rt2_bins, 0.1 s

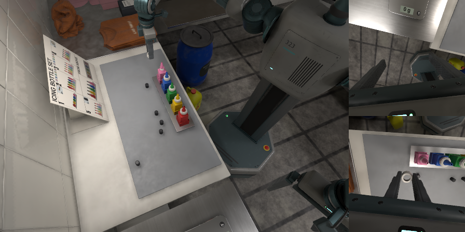R 387 -570 181, 1 0 -100, 44 90 0, 32. L 550 261 297, 0 0 -100, 0 -100 0, 128. Base. Camera 826 55 876, -35 -35 -87, -73 69 2

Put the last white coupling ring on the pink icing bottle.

0 126 139 127 127 129 149 202 128 128 128 128 128 128 0 128 128 128
